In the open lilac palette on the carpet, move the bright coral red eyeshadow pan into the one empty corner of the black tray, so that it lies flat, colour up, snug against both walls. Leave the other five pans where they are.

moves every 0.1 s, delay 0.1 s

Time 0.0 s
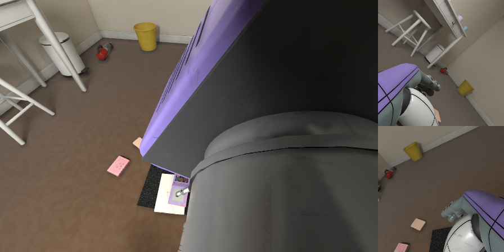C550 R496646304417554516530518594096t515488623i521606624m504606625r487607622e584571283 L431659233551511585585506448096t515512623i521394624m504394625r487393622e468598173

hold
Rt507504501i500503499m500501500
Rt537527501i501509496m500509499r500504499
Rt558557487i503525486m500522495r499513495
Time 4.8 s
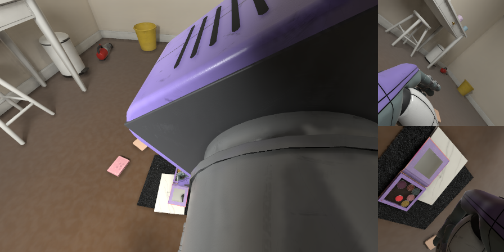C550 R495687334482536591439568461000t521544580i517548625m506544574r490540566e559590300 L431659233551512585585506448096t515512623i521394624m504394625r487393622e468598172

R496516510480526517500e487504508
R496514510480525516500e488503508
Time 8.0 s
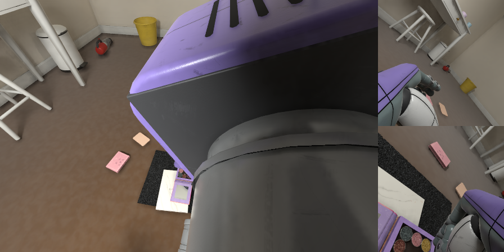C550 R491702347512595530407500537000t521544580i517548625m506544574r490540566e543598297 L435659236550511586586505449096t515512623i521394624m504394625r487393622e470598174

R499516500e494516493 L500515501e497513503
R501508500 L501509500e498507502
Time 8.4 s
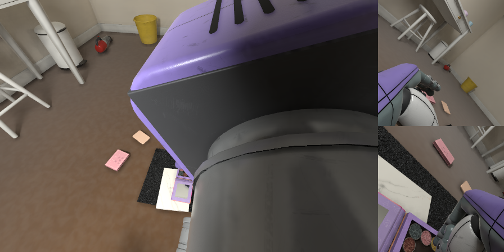C550 R493704345511595530407499538000t521544580i517548625m506544574r490540566e542599292 L436660234551511585586506449096t515512623i521394624m504394625r487393622e469598174

R500501500
hold
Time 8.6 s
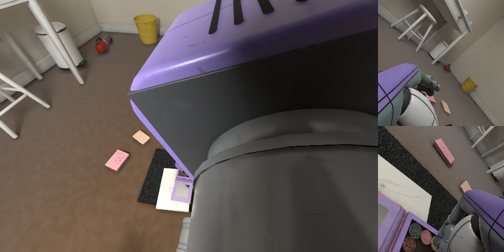C550 R493704345511595530407499538000t521544580i517548625m506544574r490540566e542599292 L436661234551512585586506449096t515512623i521394624m504394625r487393622e469597174

R500501501
R501505507
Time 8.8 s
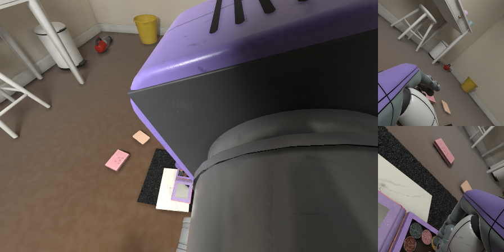C550 R493704345511595530407499538000t521544580i517548625m506544574r490540566e542599292 L436661234551512585586506448096t515512623i521394624m504394625r487393622e469597174

R502510513
R502513513
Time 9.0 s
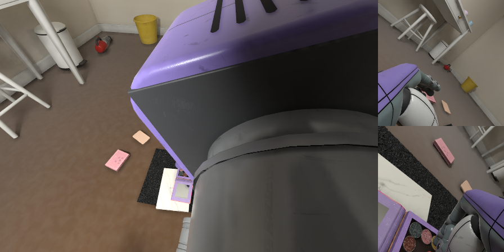C550 R493705346511595530407499538000t521544580i517548625m506544574r490540566e541599292 L436661234551512585586506448096t515512623i521394624m504394625r487393622e469597174

R501512506
R500510501
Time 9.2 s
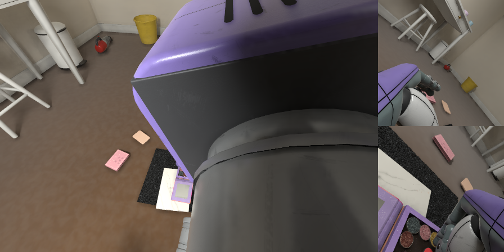C550 R494707349511595530407499538000t521544580i517548625m506544574r490540566e535601293 L436661234551512585586506448096t515512623i521394624m504394625r487393622e469597174

R500508499
R500506500
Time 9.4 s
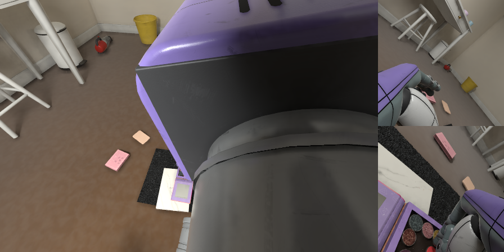C550 R494709349511595530407499538000t521544580i517548625m506544574r490540566e531602293 L436661234551512585586505448096t515512623i521394624m504394625r487393622e469597174

R500504500
R500502499
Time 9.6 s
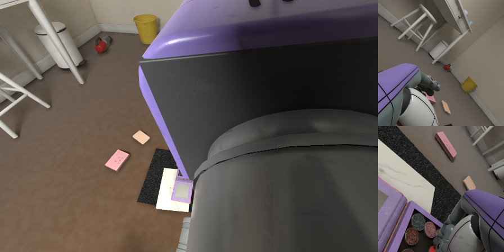C550 R494711349511595530407499537000t521544580i517548625m506544574r490540566e528602293 L436661234551512585586505449096t515512623i521394624m504394625r487393622e469597174

R502501497
R503500498
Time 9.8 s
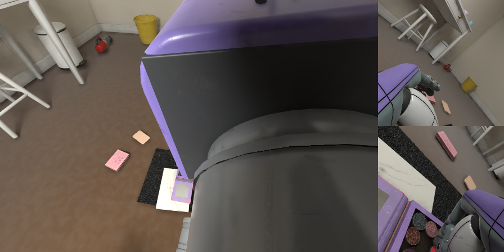C550 R494711349511595530407499537000t521544580i517548625m506544574r490540566e527602294 L436661234551512585586505449096t515512623i521394624m504394625r487393622e469597174

R504500500
R505500501
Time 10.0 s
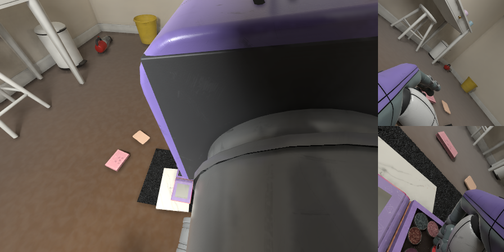C550 R494711349511595530407499538000t521544580i517548625m506544574r490540566e528602293 L436661234551512585586506448096t515512623i521394624m504394625r487393622e469597174

R505500501
R505500501
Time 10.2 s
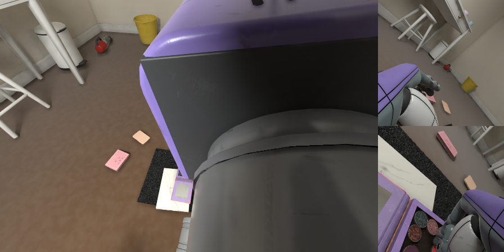C550 R495711349511595530407499538000t521544580i517548625m506544574r490540566e528602293 L436661234551512585586506448096t515512623i521394624m504394625r487393622e469597174

R504500501i500499500
R505500500
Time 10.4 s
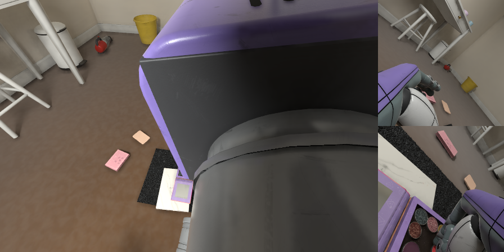C550 R496711349511595530407499538000t521544580i517548625m506544574r490540566e529602293 L436661234551512585586506448096t515512623i521394624m504394625r487393622e469597174

R505500500
R504500501
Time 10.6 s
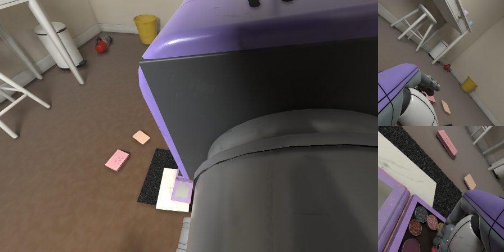C550 R497711349511595530407499538000t521544580i517548624m506544574r490540566e529602293 L436661234551512585586506448096t515512623i521394624m504394625r487393622e469597174

R504500501
R505500501
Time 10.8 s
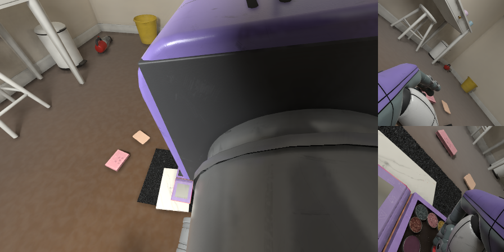C550 R498711349511595530407499538000t521544580i517548624m506544574r490540566e530602293 L436661234551512585586506448096t515512623i521394624m504394625r487393622e469597174

R505500501
hold
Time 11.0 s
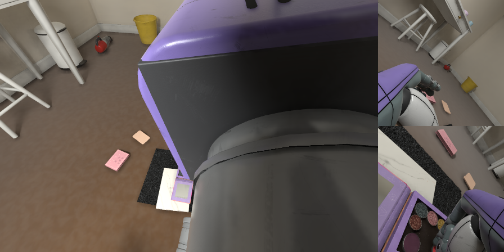C550 R499711349511595530407499538000t521544580i517548624m506544574r490540566e530602293 L436661234551512585586506448096t515512623i521394624m504394625r487393622e469597174

hold
hold
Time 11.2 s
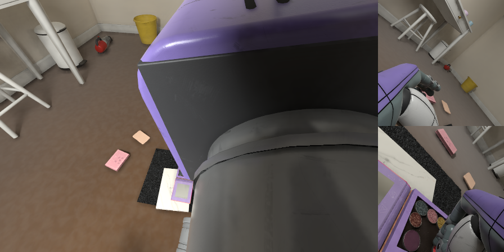C550 R499711349511595530407499538000t521544580i517548624m506544574r490540566e530602294 L436661234551512585586506448096t515512623i521394624m504394625r487393622e469597174

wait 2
R501500500
R502500500
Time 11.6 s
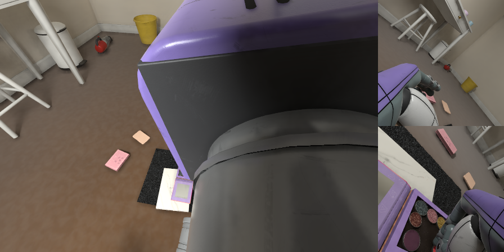C550 R500711349511595530407499538000t521544580i517547624m506544574r490540566e530602294 L436661234551512585586506448096t515512623i521394624m504394625r487393622e469597174

R503501500
R503501499
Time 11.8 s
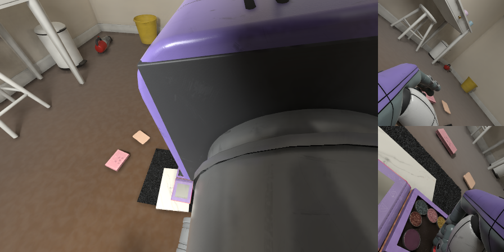C550 R500711349511595530407499538000t521544580i517548624m506544574r490540566e530602294 L436661234551512585586506448096t515512623i521394624m504394625r487393622e469597174

R503500499
R504500499
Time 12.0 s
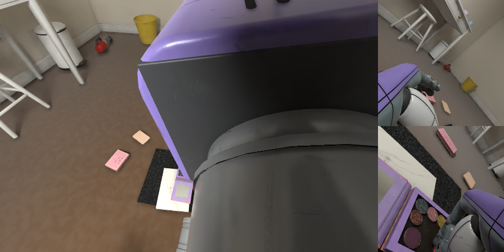C550 R500711349511595530407499538000t521544580i517548624m506544574r490540566e530602294 L436661234551512585586506448096t515512623i521394624m504394625r487393622e469597174

hold
R501500500
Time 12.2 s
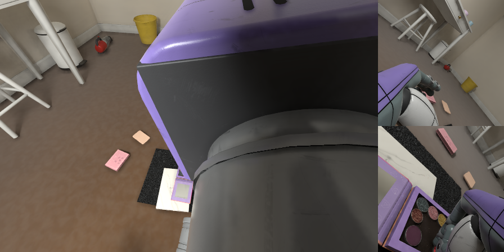C550 R501711349511595530407499538000t521544580i517548624m506544574r490540566e531601293 L436661234551512585586506448096t515512623i521394624m504394625r487393622e469597174

R501500500
hold
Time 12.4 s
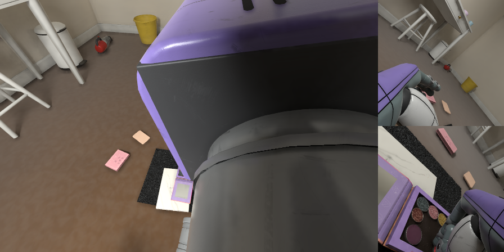C550 R502711349511595530407499538000t521544580i517548624m506544574r490540566e531601293 L436661234551512585586506448096t515512623i521394624m504394625r487393622e469597174

hold
hold
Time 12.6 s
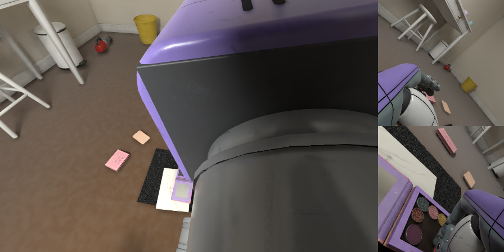C550 R502711349511595530407499537000t521544580i517548624m506544574r490540566e531601293 L436661234551512585586506448096t515512623i521394624m504394625r487393622e469597174

hold
hold
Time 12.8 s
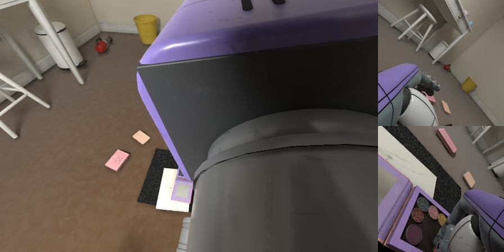C550 R502711349511595530407499538000t521544580i517548624m506544574r490540566e531601293 L436661234551512585586506448096t515512623i521394624m504394625r487393622e469597174

R500500500
R501500500
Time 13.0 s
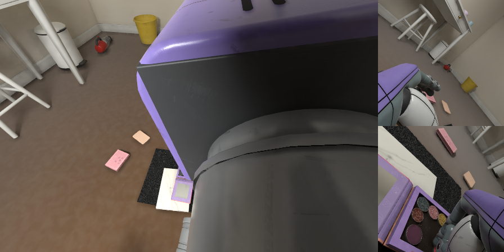C550 R502711349511595530407499538000t521544580i517547624m506544574r490540566e531601293 L436661234551512585586506448096t515512623i521394624m504394625r487393622e469597174

hold
R501500500
